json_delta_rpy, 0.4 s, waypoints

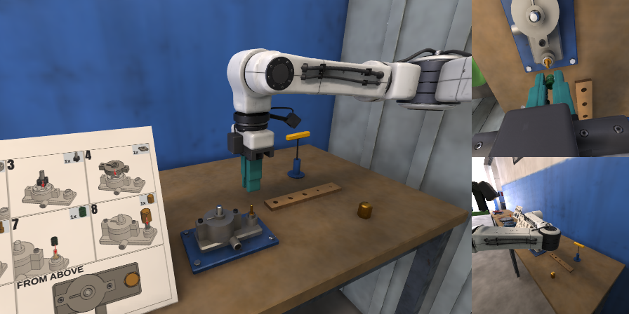R 762 199 128, -1 0 -100, 100 10 -1, 12. Base. Camera 354 364 364, 88 -29 -37, -31 -95 -2

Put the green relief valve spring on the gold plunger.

{"arm": {"position": {"x": -1.3, "y": 0.5, "z": -3.8}, "rotation": {"roll": 0.0, "pitch": -0.1, "yaw": 0.0}, "grip": 0.09}, "base": {"forward": 0.1, "left": 0.2, "turn_left": 0.0}}
